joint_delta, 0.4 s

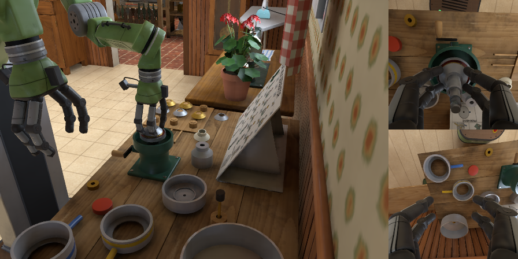R joints 12 24 -28 132 108 165 1, 475 -268 272, 18 1 -98, -6 100 0, 72, tips 18 -44 147, 18 44 147, -18 44 147, -18 -44 147. L joints -20 -4 40 58 40 -118 -21, 473 51 137, -3 1 -100, -15 99 1, 35, tips 19 26 146, 18 -26 146, -18 -25 146, -18 26 147. Torso joints 845. Base. Camera 924 -623 574, -37 79 -48, 90 43 1

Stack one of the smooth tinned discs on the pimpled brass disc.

R500500500501500500500501t500500500i500500500m500500500r500500500 L500474565512546421546512t500507500i500493500m500492500r500507500 B500500500
